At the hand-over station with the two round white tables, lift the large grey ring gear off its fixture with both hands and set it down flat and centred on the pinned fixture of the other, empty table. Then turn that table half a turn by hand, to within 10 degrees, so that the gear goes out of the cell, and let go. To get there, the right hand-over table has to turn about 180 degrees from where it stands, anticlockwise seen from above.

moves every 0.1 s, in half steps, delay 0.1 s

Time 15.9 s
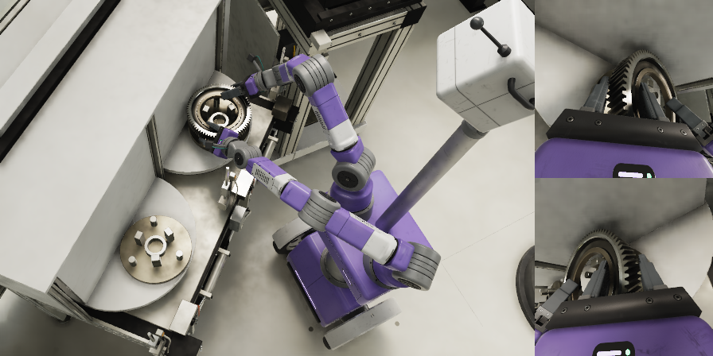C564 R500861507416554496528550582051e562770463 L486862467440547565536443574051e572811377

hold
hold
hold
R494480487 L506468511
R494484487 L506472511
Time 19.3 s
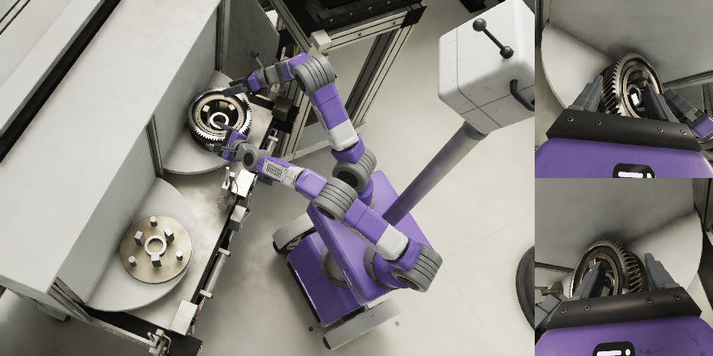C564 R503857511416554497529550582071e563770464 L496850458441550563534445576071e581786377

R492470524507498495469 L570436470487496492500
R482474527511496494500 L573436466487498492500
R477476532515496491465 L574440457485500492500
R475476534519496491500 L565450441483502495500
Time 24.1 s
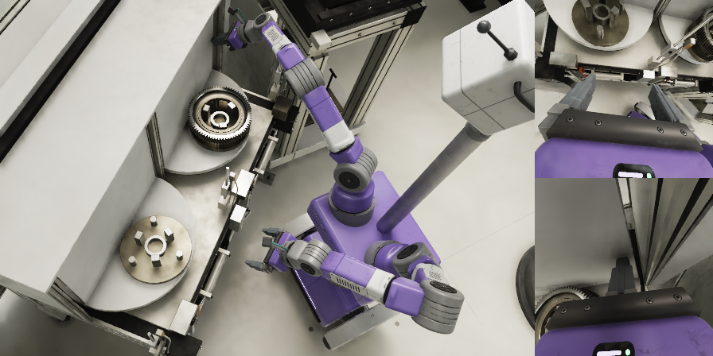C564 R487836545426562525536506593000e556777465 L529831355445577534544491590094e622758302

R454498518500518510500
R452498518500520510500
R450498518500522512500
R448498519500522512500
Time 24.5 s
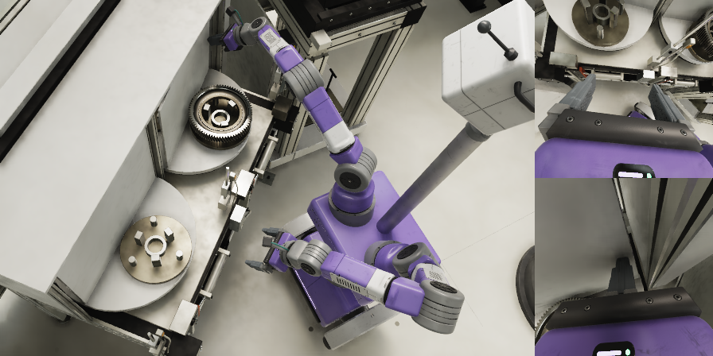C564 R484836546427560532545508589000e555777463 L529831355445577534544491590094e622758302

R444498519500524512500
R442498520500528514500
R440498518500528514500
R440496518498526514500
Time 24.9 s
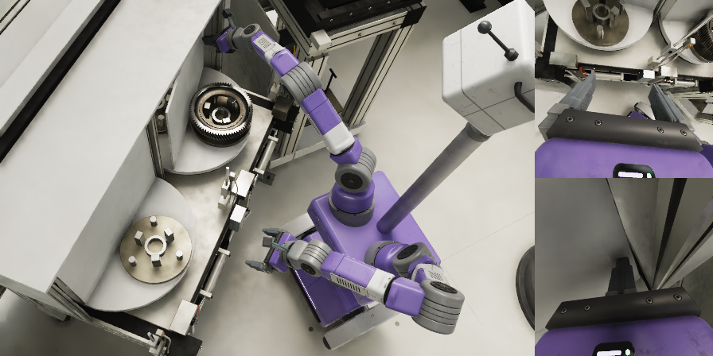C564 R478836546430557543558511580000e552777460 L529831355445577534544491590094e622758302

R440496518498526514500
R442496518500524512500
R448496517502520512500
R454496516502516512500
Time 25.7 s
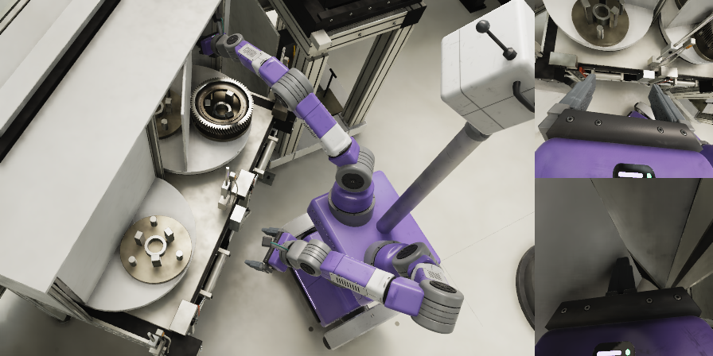C564 R470836546435552556572517567000e548779457 L529831355445577534544491590094e622758302

R484496515
R506498499500502502500e501492492
R529502479496506499500e515466479
R551516443487514496500
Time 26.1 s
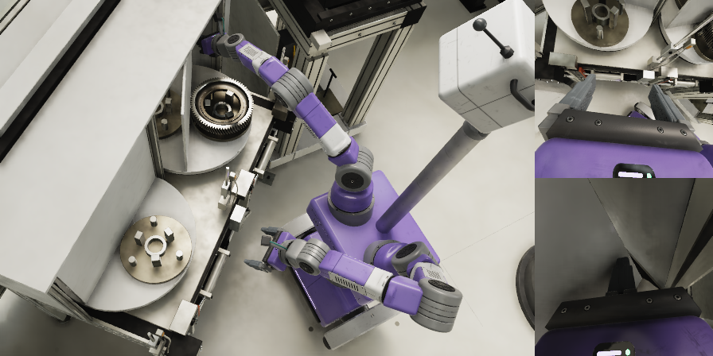C564 R473837545436553556573518566000e549776455 L528831355446577534543491590094e622758302

R559516417481522495500
R553526404477526494500
R544526400477528494500e558446482 L500500500
R539522394479528493500e557456489
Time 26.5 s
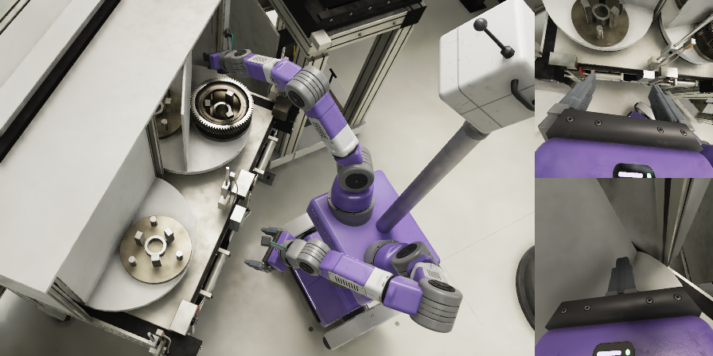C564 R485841523451565558586525545000e559763448 L529831355446577534544491590094e622758302

R535514391483526495500
R528510388485526494500
R523504391487524496500
R519494392491520495500
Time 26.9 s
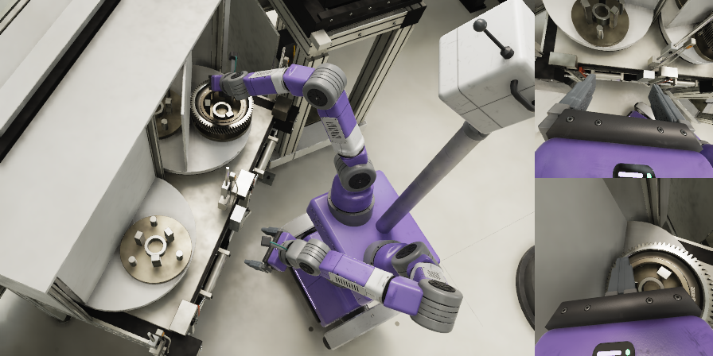C564 R490842499463572559593526526000e568756444 L529831355446577534544491590094e622758302

R513486393497518494500
R509480393501516496500
R503474396503512495500
R499466397505510495500
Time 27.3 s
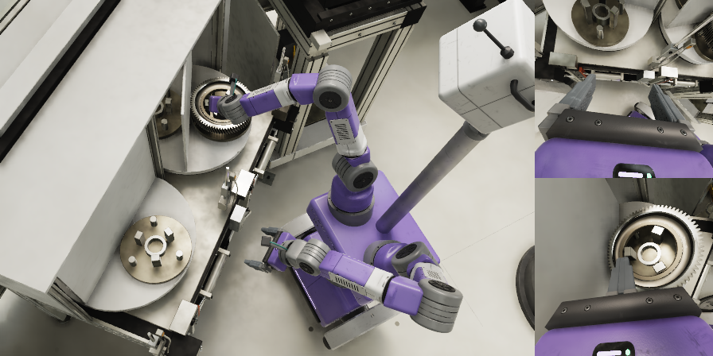C564 R492837476472572563596523517000e571753440 L529831355446577534543491590094e622758302

R495462397509508494500
R492460400513506492500
R488458403515506491500
R484454405516504489500
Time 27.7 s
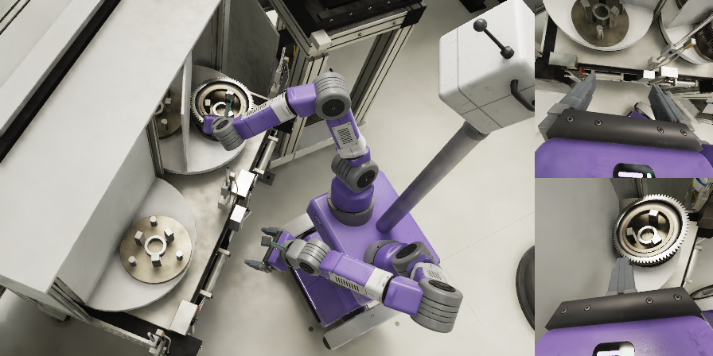C564 R490829457478568570597517514000e567753431 L529831355446577534543491590094e622758302

R483452408516502489500
R477452409518502487500
R471452411522500484500
R460456419525498482500
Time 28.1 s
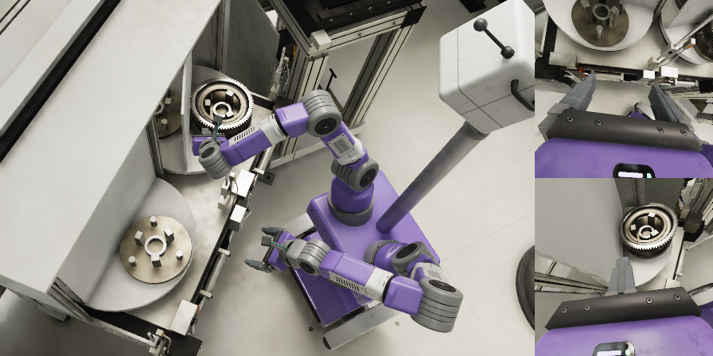C564 R484817434486557581599503515000e559757417 L529831355446577534543491590094e622758302

R453464433525498480500
R443484463523496478500
R435504497519494479500
R439516522514496486500
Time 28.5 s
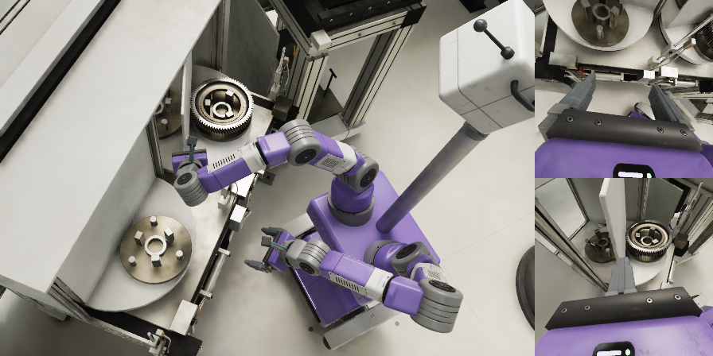C564 R471814428492546588597485517000e546771404 L529831355446577534543491590094e622758302

R449522535509496490500
R464522542505496495500
R477522544
R489522544
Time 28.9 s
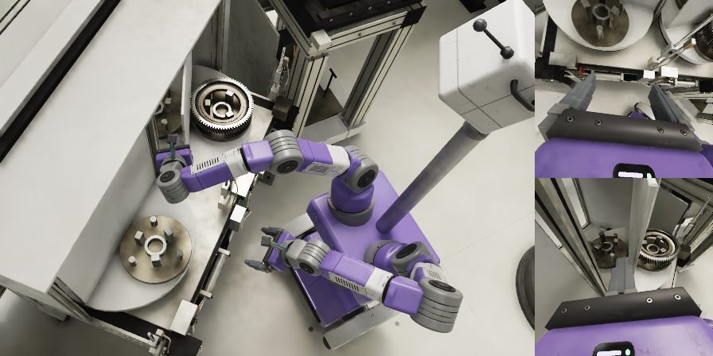C564 R465819436492544590597481518000e540778404 L529831355446577534543491590094e622758302

R499522543
R509514531
R517506516
R515502506
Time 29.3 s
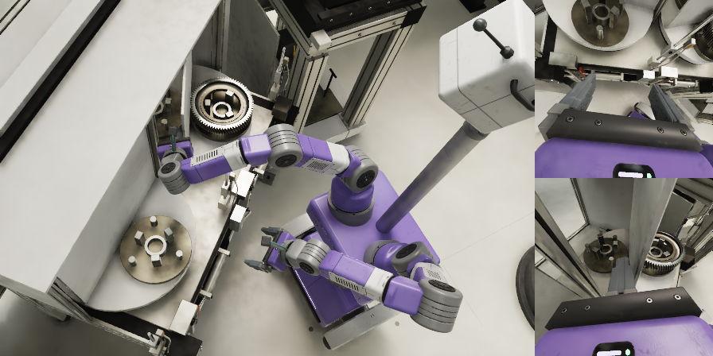C564 R467822443492543590597481518000e541776408 L529831355446577534544491590094e622758302

R511500502
hold
hold
R512500500500502498500
R514500500
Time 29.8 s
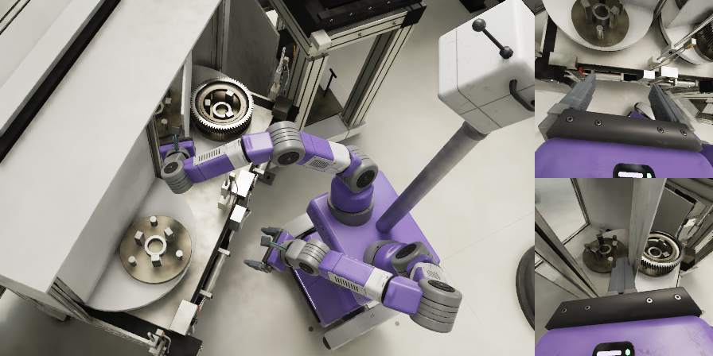C564 R467822443491543590596481519000e541774408 L528831355446577534543491590094e622758302

R518500501
R523500502
R529500503498504500500
R537500504
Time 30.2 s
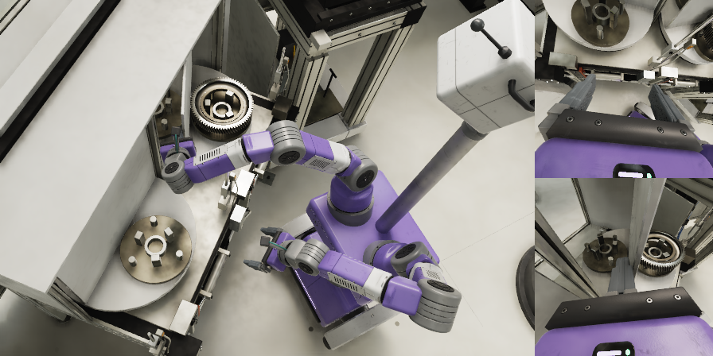C564 R467822443490544589596481520000e543773409 L528831355446577534543491590094e622758302

R545500505496506501500
R552500508496506503500
R502494500502500500514
R492494499504500499505
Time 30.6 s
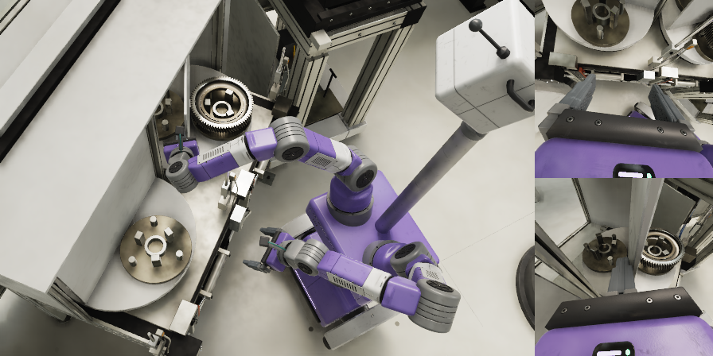C564 R470822443489545589596482520000e544772409 L528831355446577534543491590094e622758302

R492498499500500502500
hold
hold
R508500497498504502500
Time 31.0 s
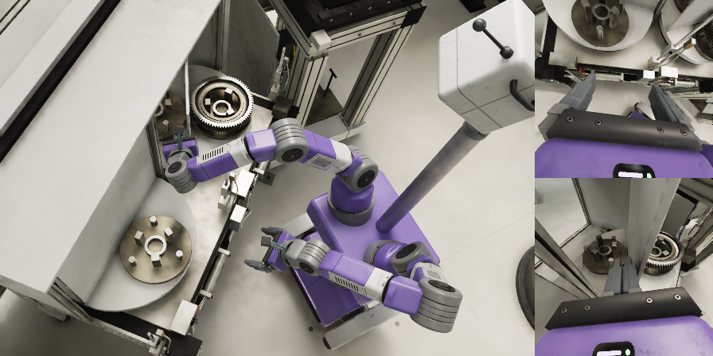C564 R468821443489544589596482520000e543772409 L529831355446577534544491590094e622758302

R514502498499508504500
R516500497501508504500
R514500498500504502500
hold
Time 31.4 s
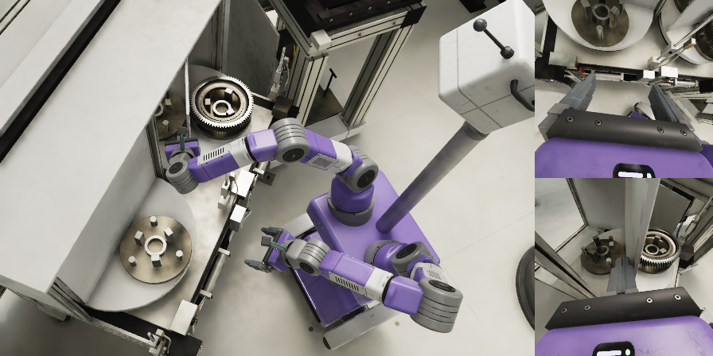C564 R470821442491544590597485517000e544771409 L528831355446577534543491590094e622758302

hold
R508502499500502500500
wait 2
R510500500
R512500502498502500500
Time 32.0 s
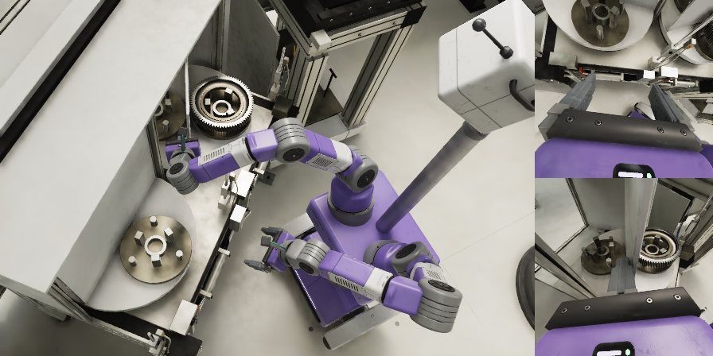C564 R470821442491544590597485517000e544771409 L528831355446577534543491590094e622758302

R514500502
R516498501500504500500
R519498503
R521498503
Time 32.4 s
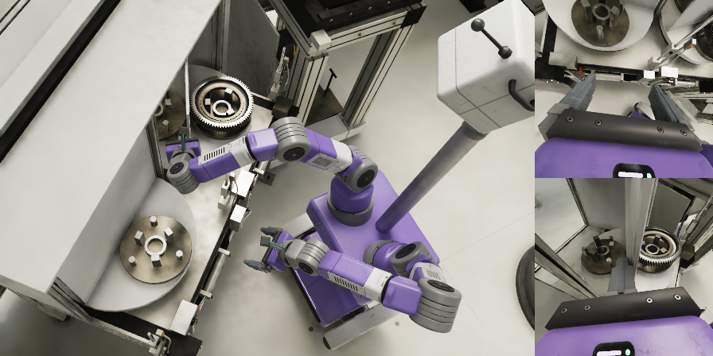C564 R470821442491544589597486517000e545770410 L528831355446577534543491590094e622758302

R523498502498504500500
R525498504
R529498503
R531498505
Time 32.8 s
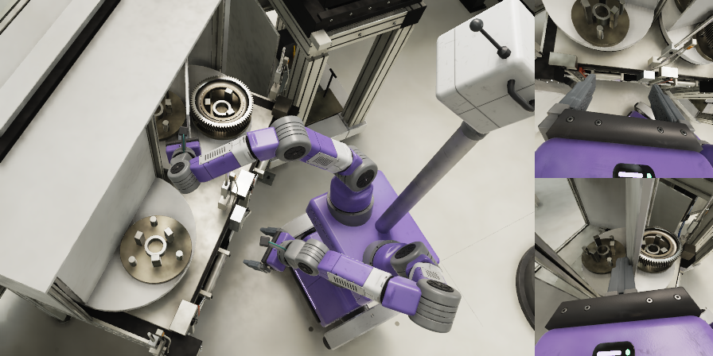C564 R471821442490545589597486518000e545770410 L528831355446577534543491590094e622758302

R535498506
R537498506498504500500
R537498506
R538500508498506500500
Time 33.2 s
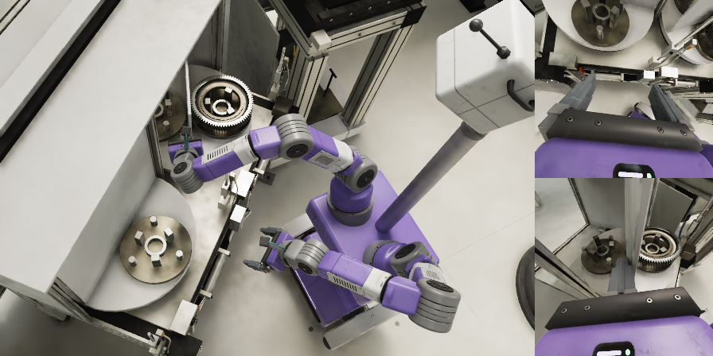C564 R473821442488545589597486520000e547768411 L528831355446577534543491590094e622758302

R540500508496506501500
R540500510
R544500511
R546500511496506499500
